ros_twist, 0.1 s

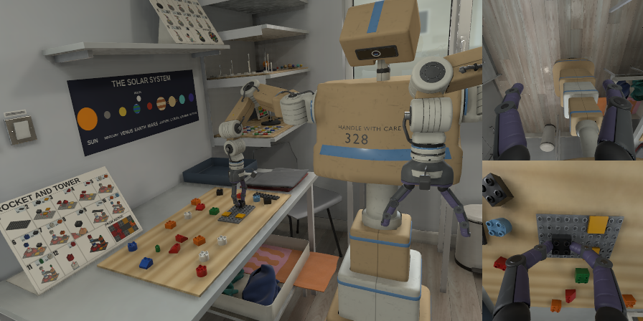R 18 -550 55, 1 -1 -100, 100 2 0, 26, tips 0 -23 147, 0 19 147. L 391 120 233, 0 0 -100, 0 -100 0, 126, tips 0 75 146, 0 -74 147. Base. Camera 1113 110 591, -83 -48 -27, -47 87 -10

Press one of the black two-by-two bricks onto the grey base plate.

right_twist: {linear: {x: -0.001, y: -0.003, z: -0.022}, angular: {x: 0.05, y: 0.00, z: 0.04}}
right_gripper: {position: 0.010}
right_thumb: {thumb_x: 0.000, thumb_y: 0.020, thumb_z: -0.010}
right_index: {index_x: 0.000, index_y: -0.030, index_z: -0.020}
left_twist: {linear: {x: 0.000, y: 0.000, z: 0.000}, angular: {x: 0.00, y: 0.00, z: 0.00}}
left_gripper: {position: 0.126}
left_thumb: {thumb_x: 0.000, thumb_y: 0.000, thumb_z: 0.000}
left_index: {index_x: 0.000, index_y: 0.000, index_z: 0.000}
cmd_vel: {linear: {x: 0.000, y: 0.000}, angular: {z: 0.00}}
